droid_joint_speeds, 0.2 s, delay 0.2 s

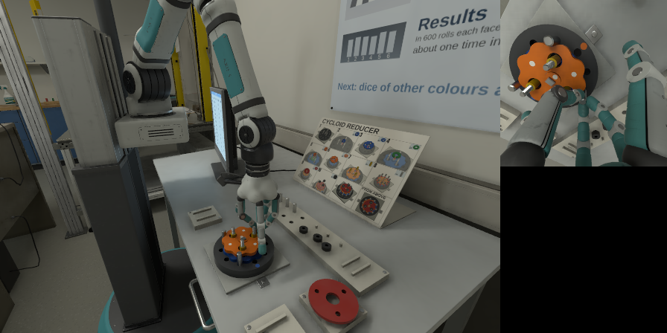R joints 54 38 120 0 21 -59, 315 -352 70, 0 0 -100, 100 8 0, 6, tips 0 -11 145, 89 -29 145, 6 8 146, -7 9 146, -95 -31 143. Torso joints 671. Base. Camera 162 -835 436, 25 90 -37, 96 -28 -3

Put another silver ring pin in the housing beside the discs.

[0.01, 0.02, -0.01, 0.00, -0.02, -0.01, 0.96, 0.000, -0.036, 0.016, 0.000, 0.000, 0.000, 0.019, 0.031, 0.016, -0.019, 0.031, 0.016, 0.003, 0.003, 0.005, 0.000, 0.000, 0.000, 0.00]
